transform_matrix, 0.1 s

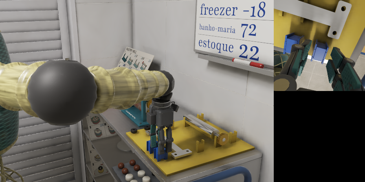R 598 -465 67, 0 0 -100, -10 -99 0, 45. Base. Camera 88 -1170 546, 48 82 -30, 86 -51 -2
matrix: 0.995 -0.102 0.001 0.598 -0.102 -0.995 -0.001 -0.465 0.001 0.001 -1.000 0.067; gripper: 0.045
base: 0.000 0.000 0.000

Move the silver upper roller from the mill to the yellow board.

matrix: 0.996 -0.093 0.000 0.601 -0.093 -0.996 0.000 -0.458 0.000 0.000 -1.000 0.098; gripper: 0.062
